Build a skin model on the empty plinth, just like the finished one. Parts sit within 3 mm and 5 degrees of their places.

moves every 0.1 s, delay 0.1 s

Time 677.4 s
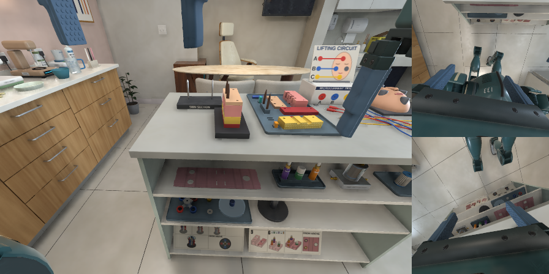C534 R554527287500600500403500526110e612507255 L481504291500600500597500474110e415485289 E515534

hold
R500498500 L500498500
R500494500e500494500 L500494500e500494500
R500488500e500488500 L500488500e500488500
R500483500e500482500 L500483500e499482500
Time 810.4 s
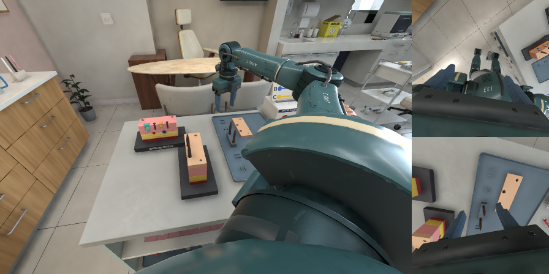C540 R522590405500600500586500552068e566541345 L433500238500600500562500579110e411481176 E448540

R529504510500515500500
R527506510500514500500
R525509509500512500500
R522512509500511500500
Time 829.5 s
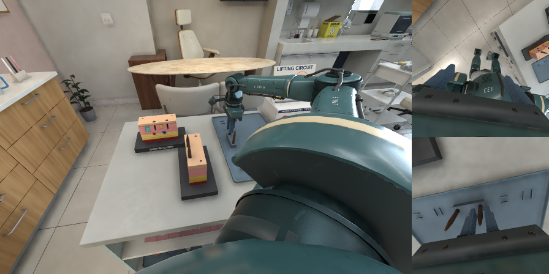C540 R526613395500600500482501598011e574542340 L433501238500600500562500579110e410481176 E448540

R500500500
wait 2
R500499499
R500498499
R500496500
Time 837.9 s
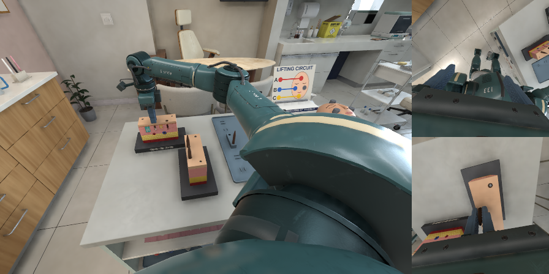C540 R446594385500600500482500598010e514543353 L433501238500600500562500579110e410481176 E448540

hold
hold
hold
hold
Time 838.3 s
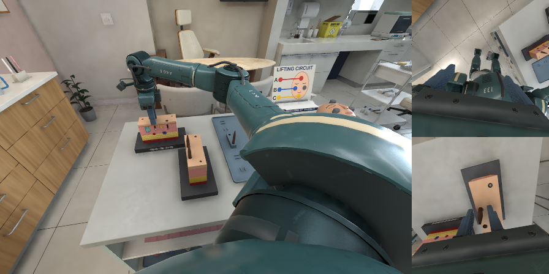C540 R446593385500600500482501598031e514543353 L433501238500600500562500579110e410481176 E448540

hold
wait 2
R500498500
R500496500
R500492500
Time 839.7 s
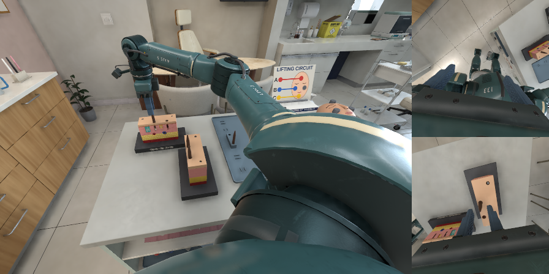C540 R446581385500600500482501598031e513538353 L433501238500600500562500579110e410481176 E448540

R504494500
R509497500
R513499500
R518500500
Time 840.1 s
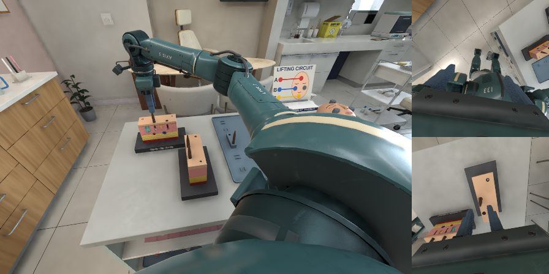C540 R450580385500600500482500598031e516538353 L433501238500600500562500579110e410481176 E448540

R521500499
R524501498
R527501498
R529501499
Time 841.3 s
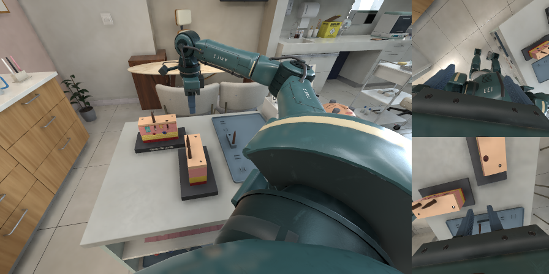C540 R489580383500600500482500598031e555540350 L433501238500600500562500579110e410481176 E448540

R538507498
R537510499
R537512499
R536512498
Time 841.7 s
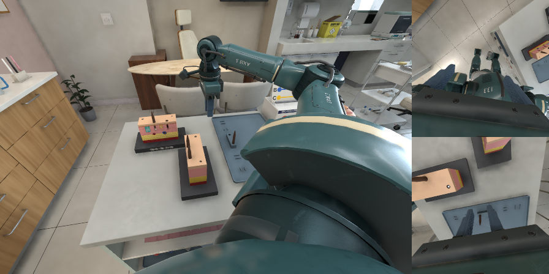C540 R505584382500600500482500598031e569541344 L433501238500600500562500579110e410481176 E448540

R534512498
R531513498e522503484
R527514499
R524515499
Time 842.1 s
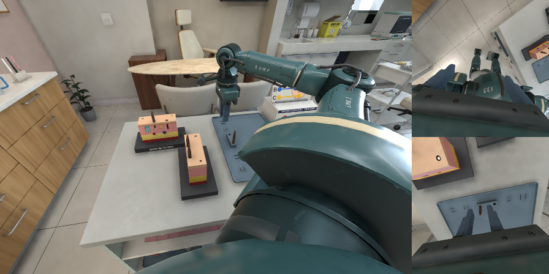C540 R518588381500600500482500598031e578541337 L433500238500600500562500579110e411481176 E448540

R522515500
R518514499
R515513499e509502492
R511513499
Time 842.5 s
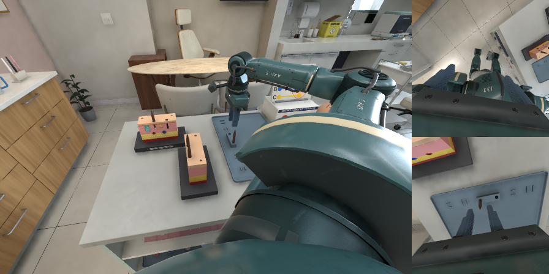C540 R526594381500600499481501598031e583540332 L433500238500600500562500579110e411481176 E448540

R507512500
R503510500
R501508500
R500506500
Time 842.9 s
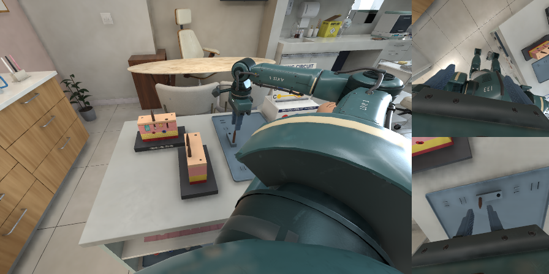C540 R528598381500600500482500598031e584540331 L433500238500600500562500579110e411481176 E448540

R500504501
hold
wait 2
R500501500
R500502500
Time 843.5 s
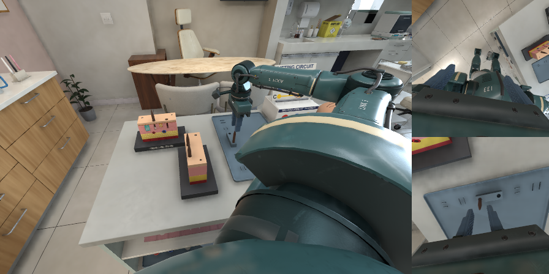C540 R528599381500600500482501598031e584540331 L433500238500600500562500579110e411481176 E448540

R500504499
R500506499
R501508500
R501510500500500500497
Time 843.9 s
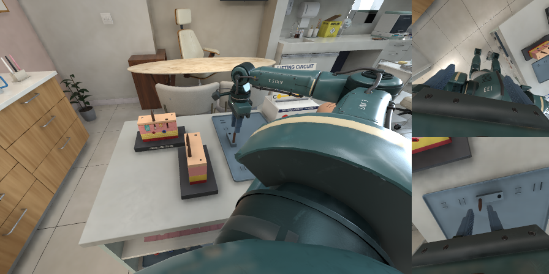C540 R528601381500600500482501598031e584540331 L433500238500600500562500579110e411481176 E448540

R500511500500500500507
R500512500500500500507
R499512500
R500512500500500500497
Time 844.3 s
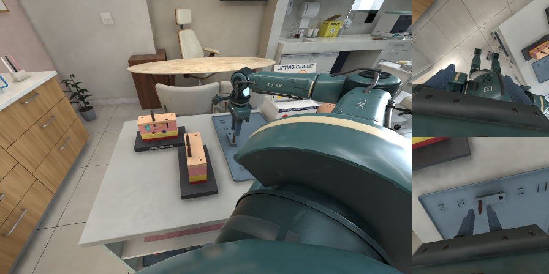C540 R528606381500600500482501598025e584540332 L433500238500600500562500579110e411481176 E448540

R500511500
R501510500
R500508500
R500507500
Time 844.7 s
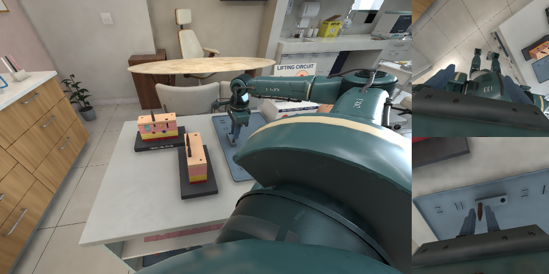C540 R528610381501600499482501598022e583540332 L433500238500600500562500579110e411481176 E448540

R500505500
R500504500500500500503
hold
hold
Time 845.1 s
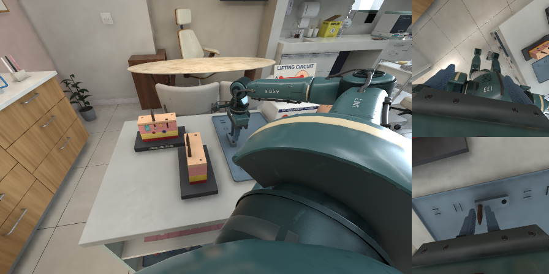C540 R528612381500600499482501598022e583540333 L433500238500600500562500579110e411481176 E448540

R500500500500500500478
hold
hold
hold
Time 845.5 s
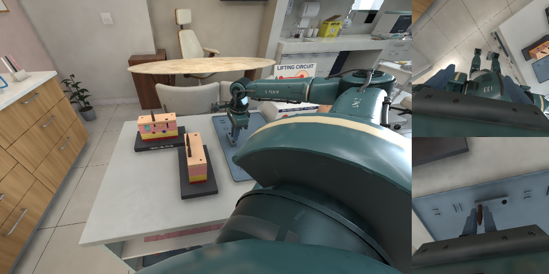C540 R528612381500600499482501598011e583540333 L433500238500600500562500579110e411481176 E448540

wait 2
R500499500
R500497500
R500495500
R499493500
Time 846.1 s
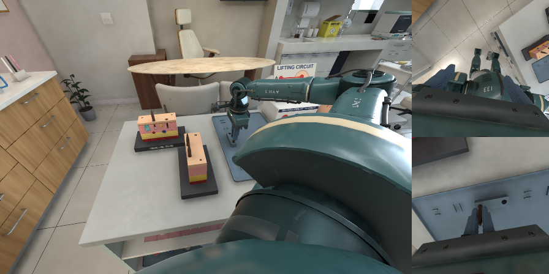C540 R528612381500600500482501598010e583540332 L433500238500600500562500579110e411481176 E448540

R499491500
R500489500
R500487500
R500486499
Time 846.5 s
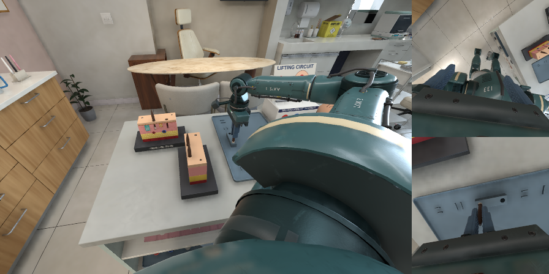C540 R528608381500600500482501598010e584540332 L433500238500600500562500579110e411481176 E448540

R500485500
R500484501
R501482501
R501482501
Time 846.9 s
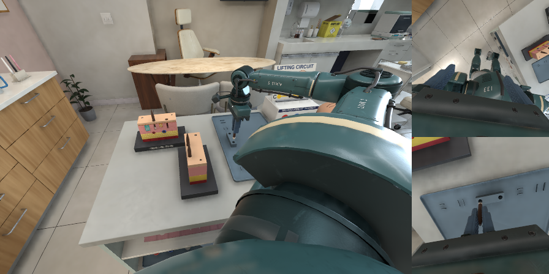C540 R528601381500600500482500598010e584539331 L433500238500600500562500579110e411481176 E448540

R499481501
R496481501
R492482501
R490483500
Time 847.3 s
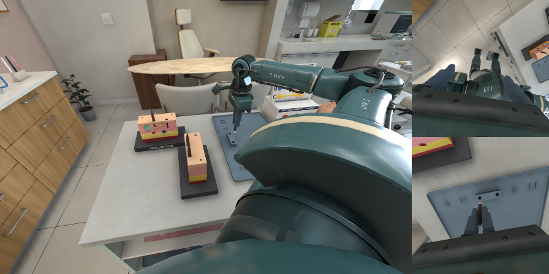C540 R527593381500600500482501598010e583539332 L433500238500600500562500579110e411481176 E448540

R487483500
R484482501
R482483501
R480485502
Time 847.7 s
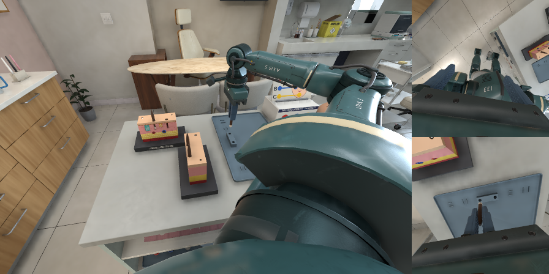C540 R521586381500600500481501598010e579540336 L433500238500600500562500579110e411481176 E448540

R478487502
R475488502
R473490502
R472492502
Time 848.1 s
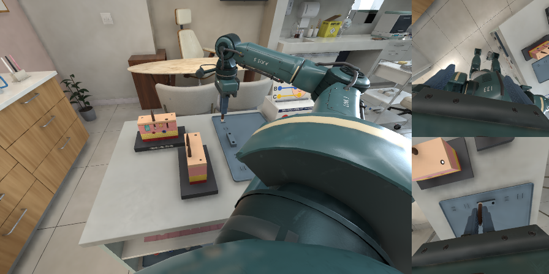C540 R512580382500600499482501598010e571541342 L433500238500600500562500579110e411481176 E448540

R472495503
R471497503
R470499503e477498511
R470499502
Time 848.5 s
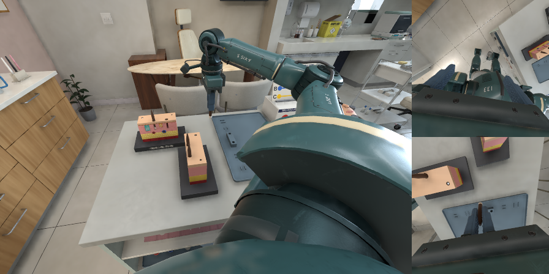C540 R500578383501600499482501598010e561541347 L433500238500600500562500579110e411481176 E448540

R470500503
R470501504
R469500504
R469499503
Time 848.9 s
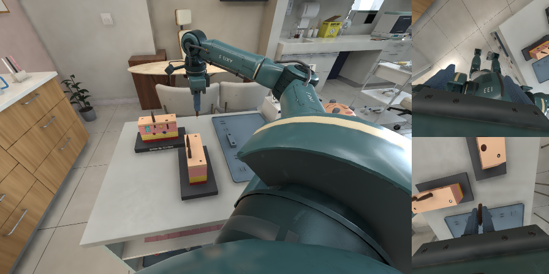C540 R487579385501600499482501598010e550543352 L433501238500600500562500579110e410481176 E448540

R470500503e474496506
R472500503 Le503502500
R473500502e476498504
R475502501 Le502504501
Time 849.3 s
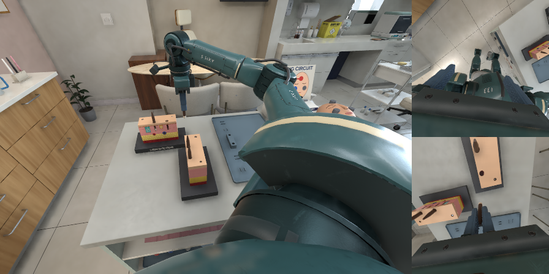C540 R475579386501600499482501598010e538542354 L433501238500600500562500579110e411481176 E448540

R476499502e479495502
R478501501 Le501502501
R480500502
R483503502
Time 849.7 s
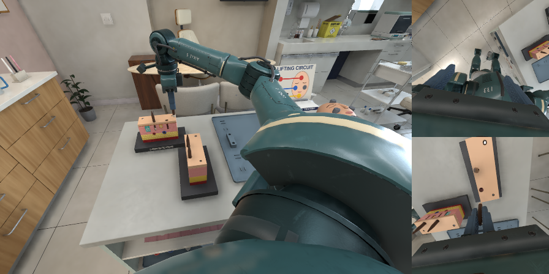C540 R465579387501600499482501598010e529541354 L433500238500600500562500579110e411481176 E448540

R486501502
R489503501
R493504500
R495504500
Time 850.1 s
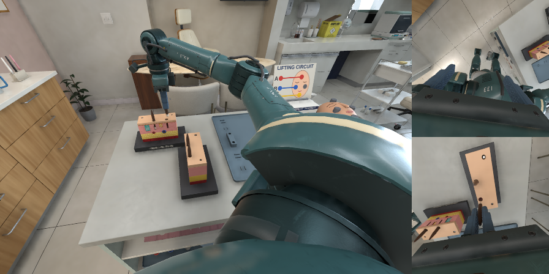C540 R459579387501600499482501598010e524541354 L433500238500600500562500579110e411481176 E448540

R498503501
R499503501
R500503500
hold
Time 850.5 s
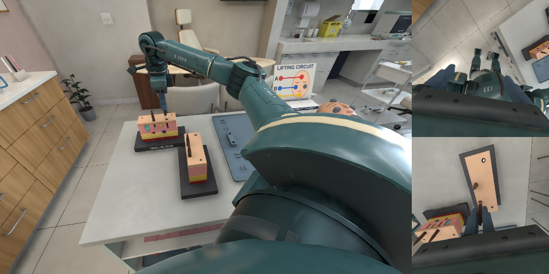C540 R458581388500600499482501598010e524541354 L433500238500600500562500579110e411481176 E448540

R501501500
hold
hold
hold
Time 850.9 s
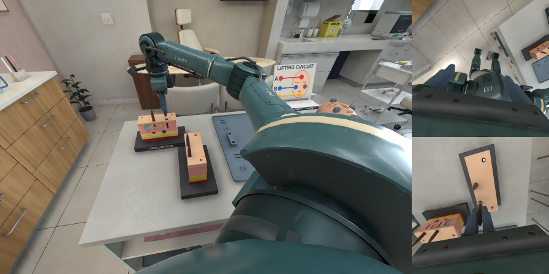C540 R459581388500600499482501598010e524542354 L433500238500600500562500579110e411481176 E448540

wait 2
R500501500
R500502500
R500503501
R500504501
R500504500
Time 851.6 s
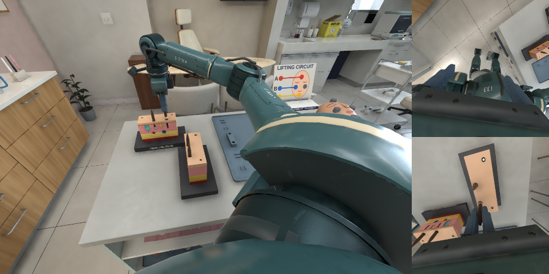C540 R459582388500600499482501598010e524542354 L433500238500600500562500579110e411481176 E448540

R500505499
R500505500
R499506500
R499506500e502499500
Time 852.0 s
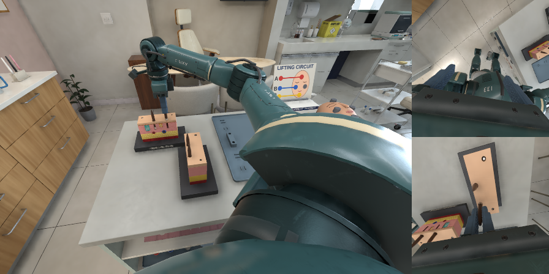C540 R459585388500600499482501598010e524543354 L433500238500600500562500579110e411481176 E448540

R500507500
R500506501
R500506501
R499506500
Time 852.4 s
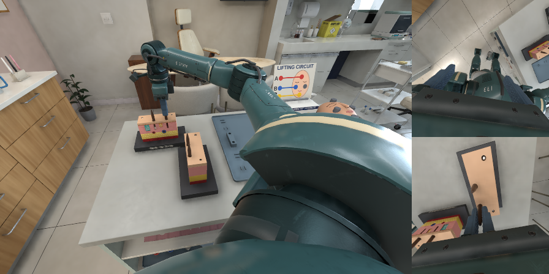C540 R459587388500600499482501598010e525543354 L433500238500600500562500579110e411481176 E448540

R500506500
R500505500
R500505500
R500505500
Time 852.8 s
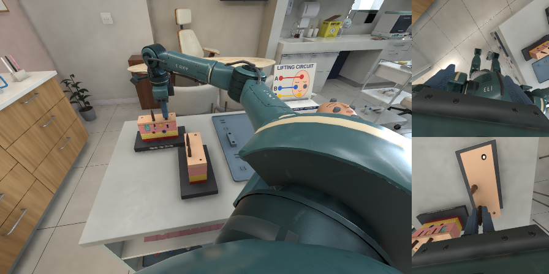C540 R458589388500600499482501598010e525544354 L433500238500600500562500579110e411481176 E448540

R501504500
R501503500
R500503500
hold
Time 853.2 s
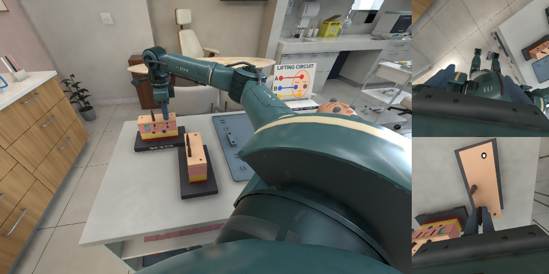C540 R459591388500600499482501598010e525544354 L433500238500600500562500579110e411481176 E448540

R500501500
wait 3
R500501499
hold
R500501500
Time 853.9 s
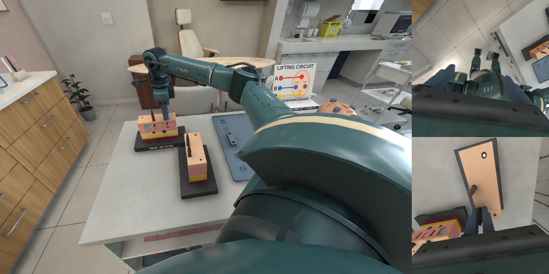C540 R459591388500600499482501598010e525545354 L433500238500600500562500579110e411481176 E448540

R500501500500500500522
R500501500
hold
hold
